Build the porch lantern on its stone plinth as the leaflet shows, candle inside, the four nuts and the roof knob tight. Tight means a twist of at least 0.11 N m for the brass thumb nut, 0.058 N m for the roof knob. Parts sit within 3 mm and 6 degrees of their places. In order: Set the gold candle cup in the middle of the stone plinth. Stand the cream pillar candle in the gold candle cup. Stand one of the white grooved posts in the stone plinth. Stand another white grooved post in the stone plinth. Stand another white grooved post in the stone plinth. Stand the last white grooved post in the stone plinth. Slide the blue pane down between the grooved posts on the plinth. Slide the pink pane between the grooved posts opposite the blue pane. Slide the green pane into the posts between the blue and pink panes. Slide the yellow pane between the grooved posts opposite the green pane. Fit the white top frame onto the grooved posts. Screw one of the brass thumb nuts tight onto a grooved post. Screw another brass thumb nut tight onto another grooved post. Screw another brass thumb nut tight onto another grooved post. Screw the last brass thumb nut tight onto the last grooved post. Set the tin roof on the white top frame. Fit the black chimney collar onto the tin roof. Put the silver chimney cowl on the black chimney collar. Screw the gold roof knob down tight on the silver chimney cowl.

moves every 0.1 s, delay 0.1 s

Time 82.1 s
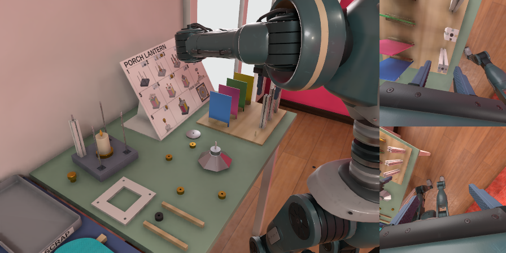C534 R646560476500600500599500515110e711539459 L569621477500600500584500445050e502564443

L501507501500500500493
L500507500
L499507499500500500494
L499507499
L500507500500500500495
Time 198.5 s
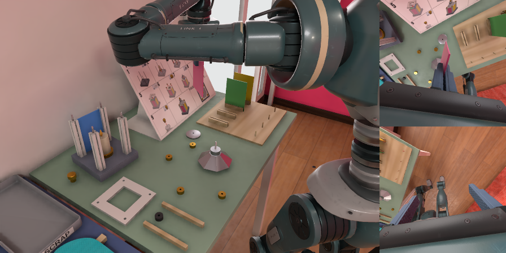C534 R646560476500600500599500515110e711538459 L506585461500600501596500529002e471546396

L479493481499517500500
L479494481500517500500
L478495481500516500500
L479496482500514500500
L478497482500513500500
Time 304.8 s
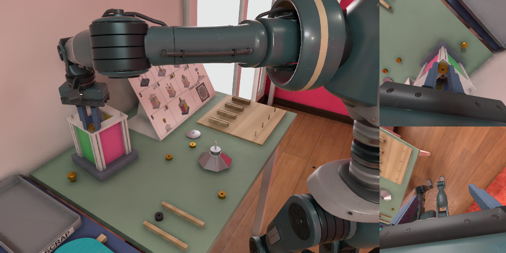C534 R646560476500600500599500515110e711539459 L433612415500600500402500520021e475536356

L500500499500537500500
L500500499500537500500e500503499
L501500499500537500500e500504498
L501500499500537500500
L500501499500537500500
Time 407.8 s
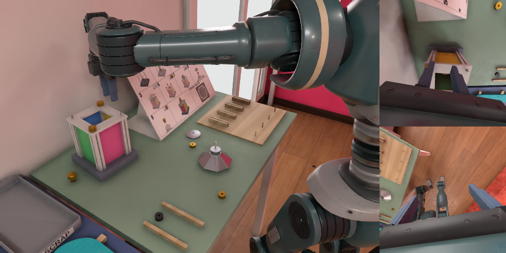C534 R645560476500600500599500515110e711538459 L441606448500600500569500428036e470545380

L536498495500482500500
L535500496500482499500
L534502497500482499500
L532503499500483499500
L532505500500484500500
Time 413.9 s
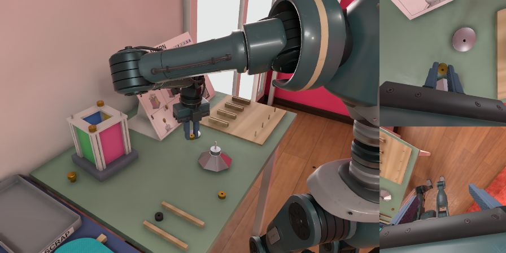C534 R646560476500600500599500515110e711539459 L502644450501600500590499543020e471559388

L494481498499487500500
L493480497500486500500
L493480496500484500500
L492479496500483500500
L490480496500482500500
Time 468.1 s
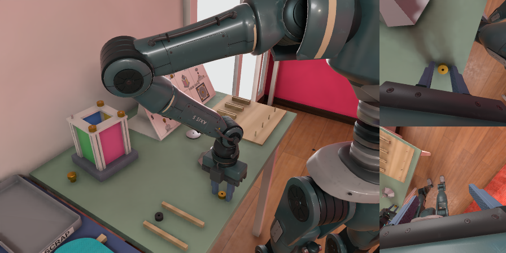C534 R646549476500600500599500515110e711527459 L523655393501600500579499439034e473549369

hold
hold
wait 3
L500497500
L499494500
L499492500500499500500
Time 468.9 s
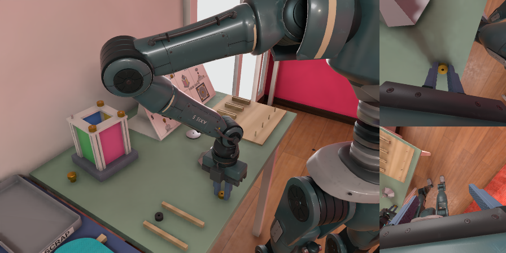C534 R646549476500600500599500515110e711527459 L523654393501600500579499439021e473548369

L499490500500498500500
L497487501500497500500
L495486502500497500500
L492486503500496500500
L487485505500495500500
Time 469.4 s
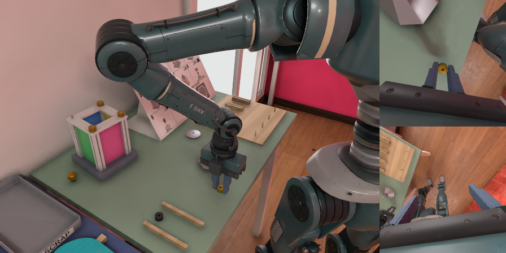C534 R646549476500600500599500515110e711527459 L522648393500600500582500443021e471542371

L482483506500495500500
L477482507500494500500
L475482509500493500500
L473482510500493500500
L471481511500492500500e507458518
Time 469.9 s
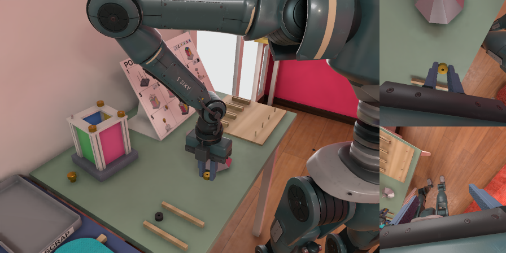C534 R646549476500600500599500515110e711527459 L511639397500600500588500452021e470523379

L471481510500492500500
L471481509500493500500
L471480509500493500500
L472478510500493500500
L471477510500493500500
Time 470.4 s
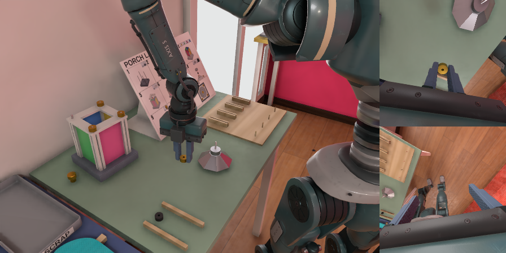C534 R646549476500600500599500515110e711528459 L495628402501600500594499465021e476501388

L469477510500493500500
L469478509500493500500
L469479510500493500500e530484551
L470481511500493500500e526493544
L469484511500493500500e517499528
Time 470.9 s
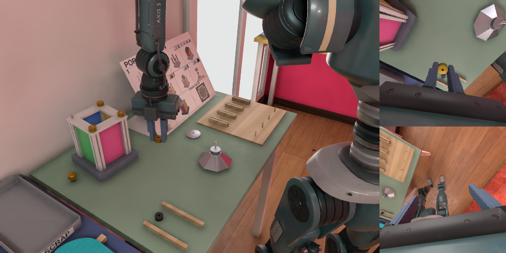C534 R646549476500600500599500515110e711527459 L478615408501600500598499479021e491486412

L466487511500492500500e507501512
L464489512500492500500e501504505
L462489513500492500500e499507506
L461490513500492501500e498511509
L459491514500492501500e496515511
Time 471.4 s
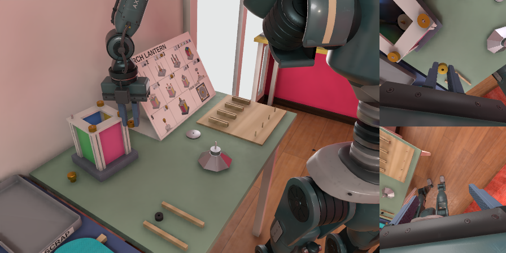C534 R646549476500600500599500515110e711528459 L459608414501600500600499493021e495488421

L460491514500493500500e493516508
L462492513500493500500e490514500
L464493512500493501500e489515498
L468494511500494501500
L473496510500495501500
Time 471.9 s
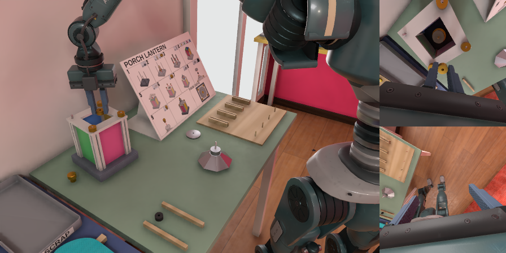C534 R645549476500600500599500515110e711528459 L437603422501600500600499508021e491496424

L477498509500496500500
L481499507501497500500
L482500507501497500500
L483501507500497500500
L485502506500497501500
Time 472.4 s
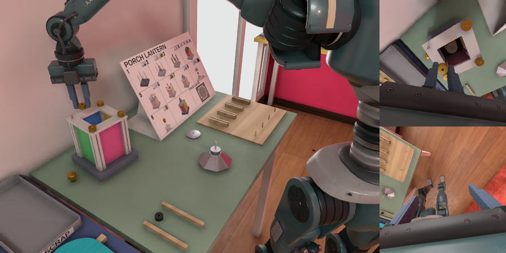C534 R646549476500600500599500515110e711528459 L425602427501600500599499516021e487505424

L486503505500497501500
L486503506
L488505506500498500500e491513493
L490506505e490511490
L492506503501499500500e491508489
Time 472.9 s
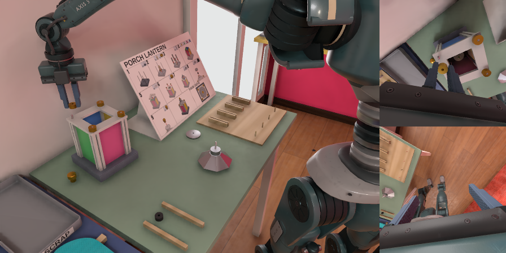C534 R646549476500600500599500515110e711527459 L417604430501600499598500520021e483514423

L494506502e492506489
L497505501500499500500e495504491
L499504501e497503495
L499502501e499501498
Le500500499
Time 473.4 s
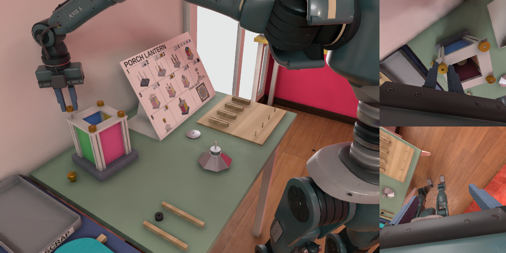C534 R646549476500600500599500515110e711528459 L414607431501600500598499522021e479517418

hold
hold
L501500500
L501502500
L500503500
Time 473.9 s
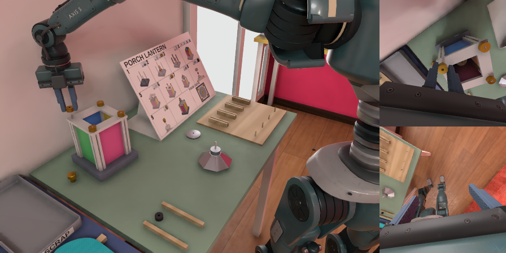C534 R646549476500600500599500515110e711527459 L414607431501600500598499522021e479517418

L500503499
L501502499
L501502499
L501503499500500501500
L501503499
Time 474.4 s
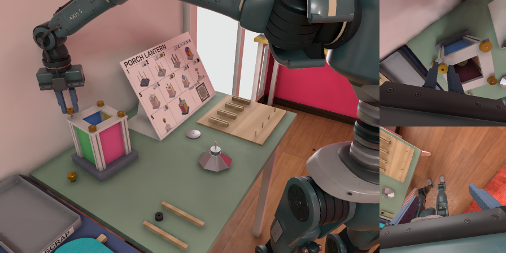C534 R646549476500600500599500515110e711527459 L414608431501600500598499522021e479518418

L500501500
L500501500
hold
hold
hold
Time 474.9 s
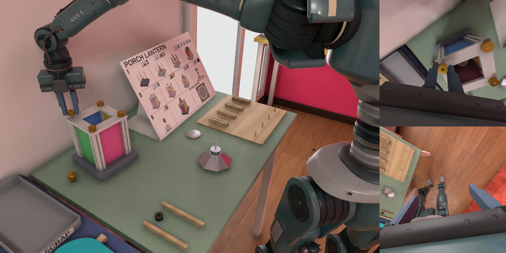C534 R645549476500600500599500515110e711527459 L415609430500600500598500522021e479518418

hold
L499500500e498499495
hold
hold
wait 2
R500502500e500503500 L500502500e500503499
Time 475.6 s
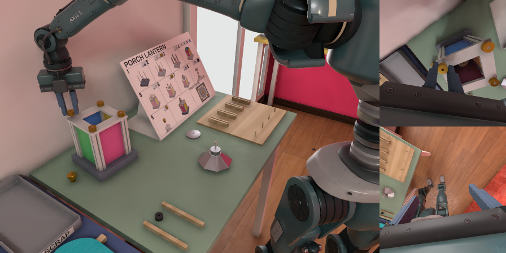C534 R646549476500600500599500515110e711527459 L414610430500600500598500522021e478517417

R500505500e500505500 L500505500e500505499
R500504500e500504500 L500504500e500504500
Le500501500
hold
hold
R500501500 L500501500
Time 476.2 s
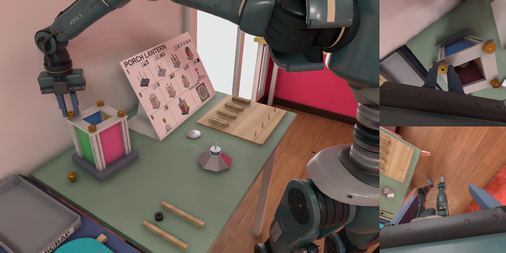C534 R646551476500600500599500515110e711529459 L414611431500600500598500522021e478519416

R500503500e500504500 L500504500e500504500
R500505500e500506500 L500505500e500505500
Le500503500
hold
hold
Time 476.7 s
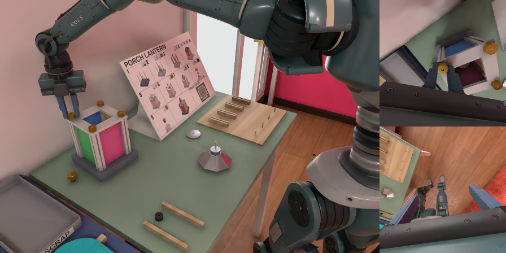C534 R646552476500600500599500515110e711530459 L414612431500600500598500522021e478520416

hold
hold
L500501500500509500500
L500501500500519500500
L500501500500529500500e500500501
L500501500500537500500e501501503
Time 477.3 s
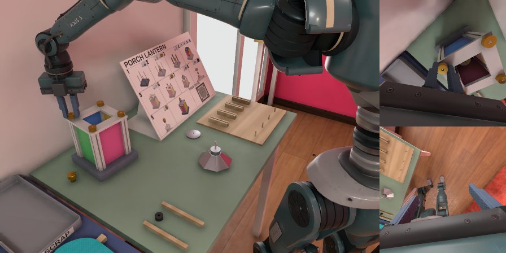C534 R646552476500600500599500515110e711530459 L414612430500600500600500502021e478520416

L500501499500540500500e500500501
L500501499500540500500
L500501499500540500500e500500499
L500501499500541500500e501502502
L500501499500541500500e501501502
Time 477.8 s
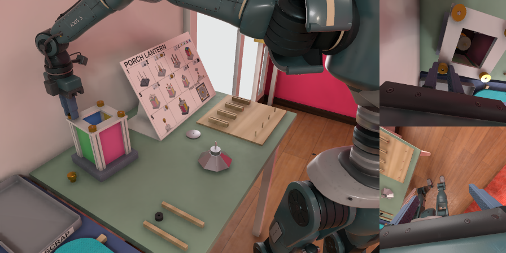C534 R646552476500600500599500515110e711530459 L414612430500600500573500432021e478520416

L500501499500540500500
L500501499500541500500e500500500
L500501499500541500500e500501501
L499501499499541501500e500501501
L499501499500541501500e500501500
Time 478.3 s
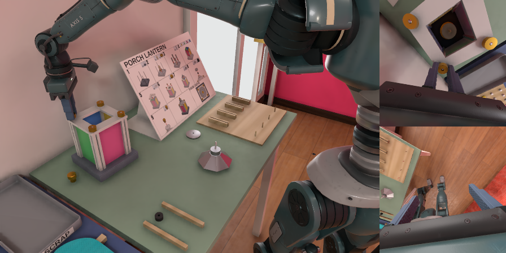C534 R646552476500600500599500515110e711530459 L414612430500600501504501400021e478520416

L499501499500541500500e499501499
L499501499499541500500e499501500
L499501500499541500500e500501500
L499501500500541500500
L499500499500540500500e500500500
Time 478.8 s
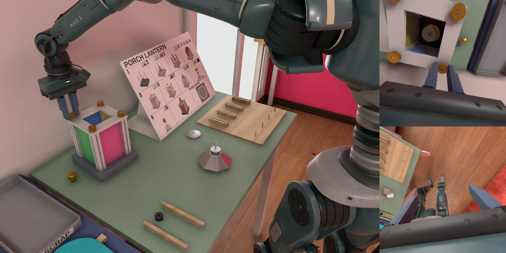C534 R646552476500600500599500515110e711530459 L414612430500600500432500427020e478520416

L499500499500541501500e501500502
L499500499500541501500e501500501
L499501499500541500500e500502501
L499501499500540500500
L499501499500541501500e500499500
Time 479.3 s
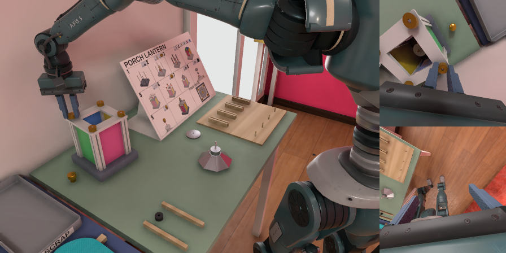C534 R646552476500600500599500515110e711530459 L414612430500600501400500496020e478521416

L499501500500541501500e501500501
L499501500499540501500
L499501500500541501500e500500501
L499501500500541500500e500501501
L499500500500541500500e500500500
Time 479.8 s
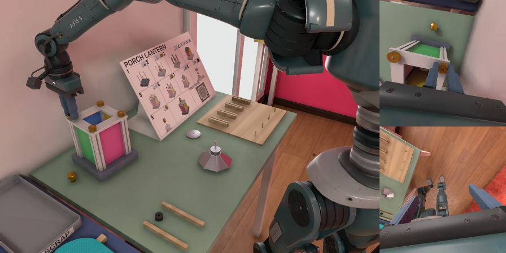C534 R646552476500600500599500515110e711530459 L414612431500600501427500568020e478520416

L499500500500539501500
L499500500500532501500
L499500500500523500500
L499500500500512500500
hold
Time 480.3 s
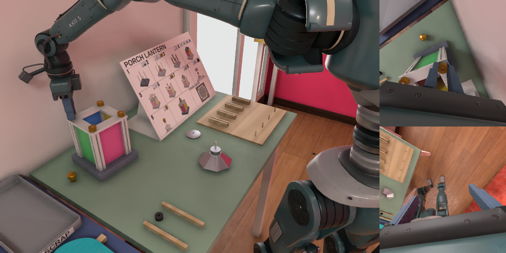C534 R646552476500600500599500515110e711530459 L414612431500600500477500597020e477520415

hold
L499500500500500501515
L499500500500500501512
hold
L500500501
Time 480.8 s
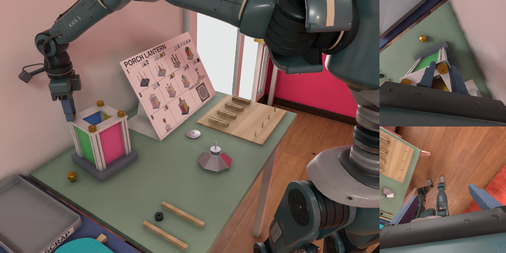C534 R645552476500600500599500515110e711530459 L414612430500600500479500598032e477520414

L500500501500498500500
L500500501500489500500
L500500500500477500500
L500501499500464500500
L500501499500454499500
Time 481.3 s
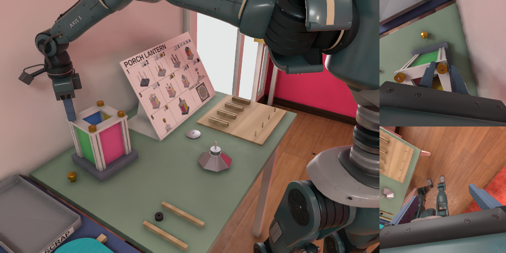C534 R645552476500600500599500515110e711530459 L414612431499600500455500589032e478520416

L500500500500450499500
L500500500500450500500
L500500501500449501500
L500500501500448500500
L501500500500449500500
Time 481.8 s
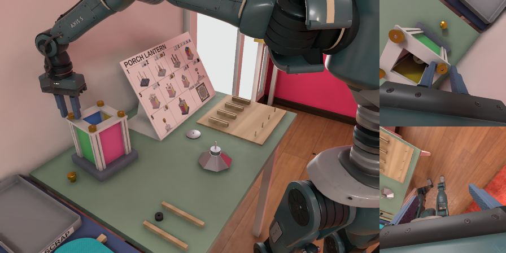C534 R646552476500600500599500515110e711530459 L414613431499600500401499514032e478521417

L501500499500449500500
L500500500501449500500
L500500500501450500500
L500500500500449499500
L499500500500449499500
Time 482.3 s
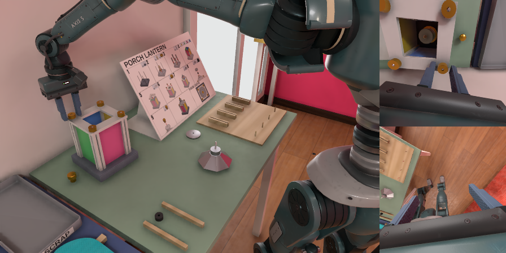C534 R645552476500600500599500515110e711530459 L414613430499600500434500425032e479521418

L499500499500449500500
L500500500500449500500
L500500501500449500500
L500500500500449500500
L500500500500449500500
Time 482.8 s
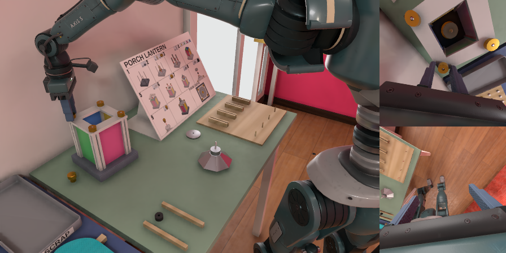C534 R646552476500600500599500515110e711530459 L414613430500600500525500403032e478521417

L500500500500448500500
L500500500500449500500
L501500500500450500500
L500501500501449500500
L500501500501450500500
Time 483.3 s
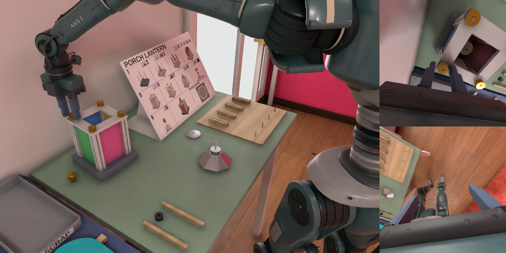C534 R645552476500600500599500515110e711530459 L414613430500600500594500467032e478521417

L500500500500460500500
L500500500500471500500
L500500500500485500500
hold
hold
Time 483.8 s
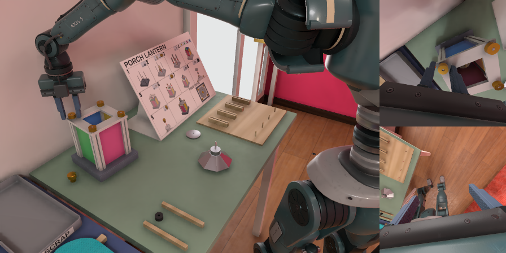C534 R645552476500600500599500515110e711530459 L414613430500600500598500522032e478521417

L500500500500500500480
hold
hold
hold
L499500500500502500500
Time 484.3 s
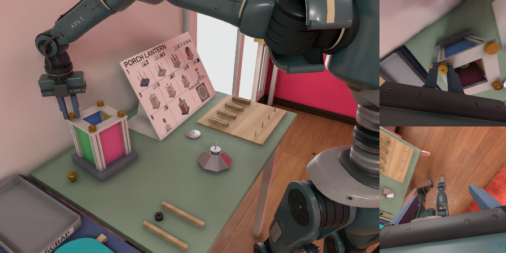C534 R646552476500600500599500515110e711530459 L414613430500600500598500522020e478521417

L499500500500510500500
L499500500500519500500
L499500500500530500500
L499500500500540500500e500500499
L499500500500544501500e501500501
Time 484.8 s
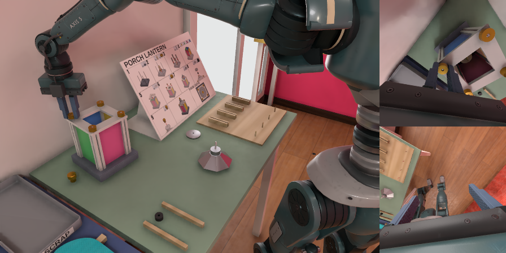C534 R646552476500600500599500515110e711530459 L414613430500600500599500486020e478521416

L499500500500544501500
L499500500500544500500e500500500
L499500500500544500500e500501502
L499500500500544501500e500500501
L499500500500545501500
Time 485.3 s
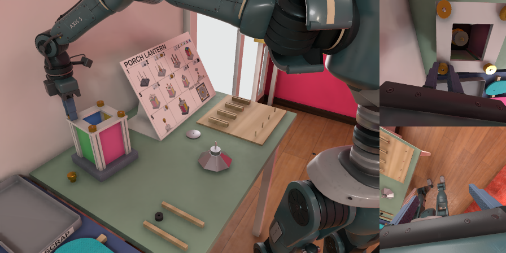C534 R646552476500600500599500515110e711530459 L414613430500600500556500417020e478521416

L499500500500544500500e500500500
L499500500500544500500e501501502
L499500500500543501500e501500501
L499500500500543501500
L499500500500544501500e500499500
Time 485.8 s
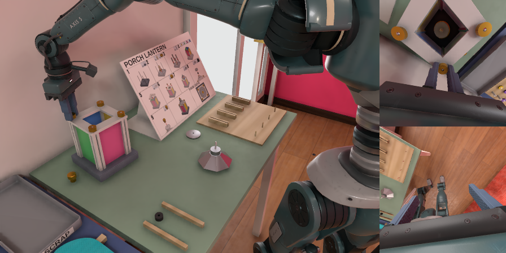C534 R646552476500600500599500515110e711530459 L414613430500600500475500403020e478521416

L499500500500544500500e501501503
L499500500500543500500e501501502
L499500500500544501500e500499500
L499500500500544501500e500499500
L499500500500544500500e500500500
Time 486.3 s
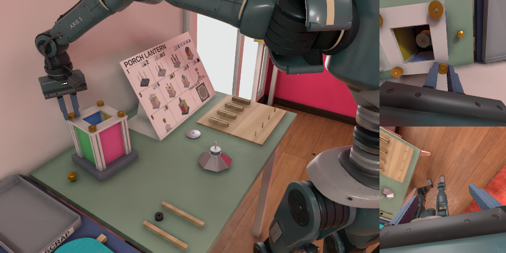C534 R646552476500600500599500515110e711530459 L414613430500600500411500455020e478521416

L499499500500543500500e500500500
L499499500500543501500e501499500
L499499500500544501500e501499500
L499499500500544500500e500500500
L499499500500544500500e500499501
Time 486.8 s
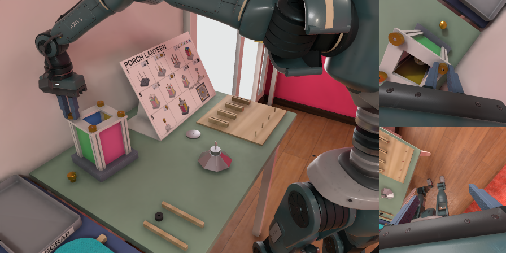C534 R646552476500600500599500515110e711531460 L414613430500600500407500536020e478521416

L499499500500544501500e500499501
L499499500500544501500e501499500
L499499500500542500500e500499498
L499499500500534500500e498499497
L499499500500524500500e499499497
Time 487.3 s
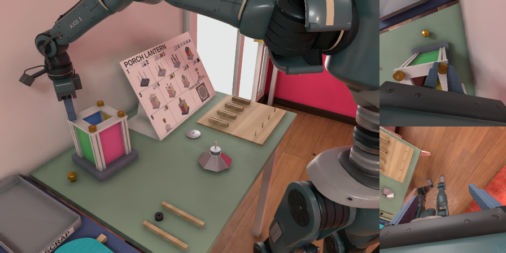C534 R645552476500600500599500515110e711530459 L414613431500600500462500593020e478521416

L499499500501513501500
hold
L499499500500500500500
hold
hold
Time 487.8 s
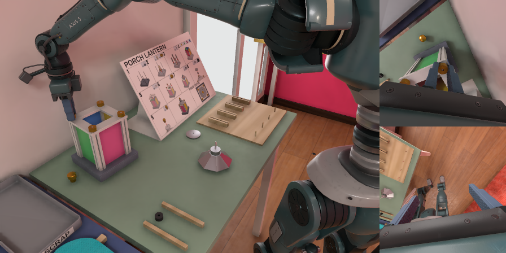C534 R646552476500600500599500515110e711530459 L414613431500600500478500598020e477520415

L499499500500500500514
L499499500500500500512
hold
hold
L501500500500498500500
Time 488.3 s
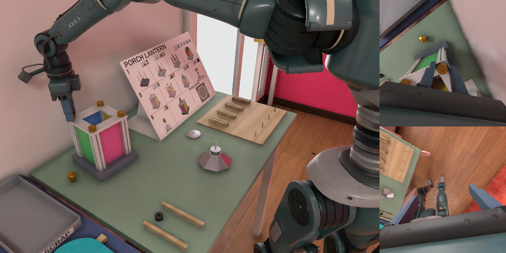C534 R645552476500600500599500515110e711530459 L414613431500600500479500598032e477520415

L500500500500489500500
L500500501500477500500
L500500500500464500500
L500500500500454500500
L500500500500450500500
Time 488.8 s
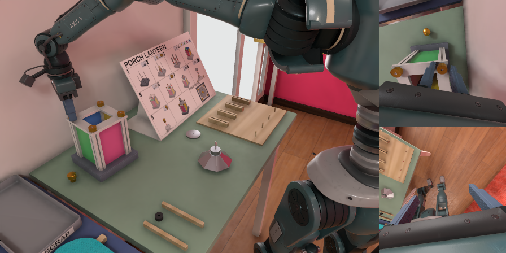C534 R645552476500600500599500515110e711530459 L414613431500600500439500580032e478521416

L500500500500450500500
L500500500500449500500
L501500500500448500500
L501500500500448500500
L500500500500449500500
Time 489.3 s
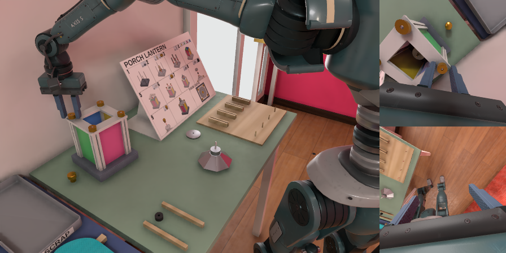C534 R645552476500600500599500515110e711530459 L414613430499600500400499494032e478521417

L500500500500450500500
L500500500501449499500
L500500500501449500500
L500500499500450500500
L500500500500449499500
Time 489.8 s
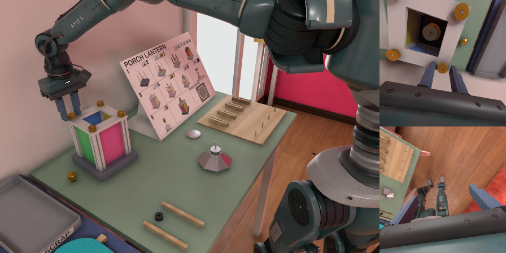C534 R645552476500600500599500515110e711530459 L414613430499600500450500414032e478521417

L500500500500449500500
L500500500500449500500
L500500501500449500500
L500500500500449500500
L500500500500449500500
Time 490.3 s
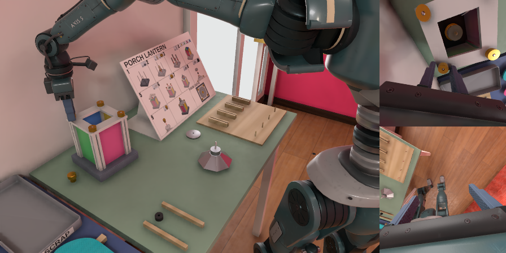C534 R646552476500600500599500515110e711530459 L414612430500600500544500410032e478521417

L500500500500450500500
L500500499500449500500
L500500499501449500500
L500500500501451500500
L499500501500460500500
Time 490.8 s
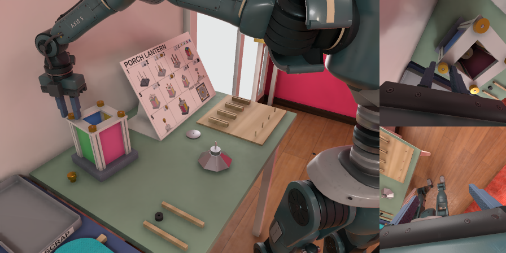C534 R645552476500600500599500515110e711530459 L414613430500600500599500486032e478521417

L499500501500471500500
L500500500500484500500
hold
hold
L500500500500501500480
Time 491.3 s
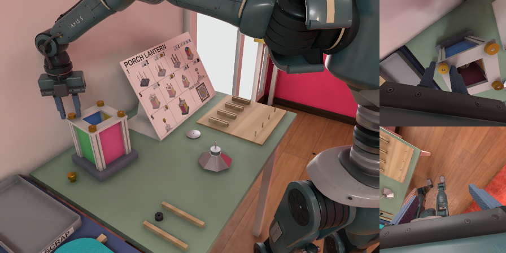C534 R646552476500600500599500515110e711530459 L414612430500600500597500522032e478521417

hold
hold
L499500500500500500500
L499500500500501500500
L499500500500509500500
